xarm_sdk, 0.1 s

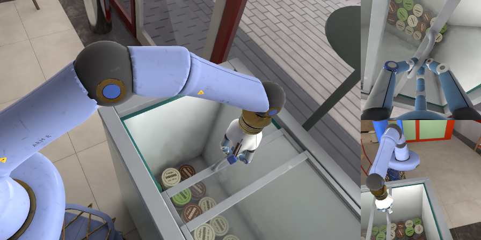R 385 -501 902, 0 0 -100, 71 70 0, 1, tips 0 -14 146, 5 3 146, -5 3 146. Camera 9 -366 1548, 56 5 -83, 25 -96 11
arm.set_servo_cartesian([385.1, -501.3, 901.6, 180.0, 0.1, 134.8])
arm.set_gripper_position(7)
arm.move_thumb(0.0, -14.3, 145.8)
arm.move_index(5.1, 2.6, 146.1)
arm.move_middle(-5.2, 2.5, 145.6)

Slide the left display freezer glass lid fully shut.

arm.set_servo_cartesian([399.6, -486.1, 904.3, 179.9, 0.2, 134.7])
arm.set_gripper_position(146)
arm.move_thumb(0.0, 9.0, 131.9)
arm.move_index(-22.9, -13.3, 121.1)
arm.move_middle(22.0, -13.3, 121.6)
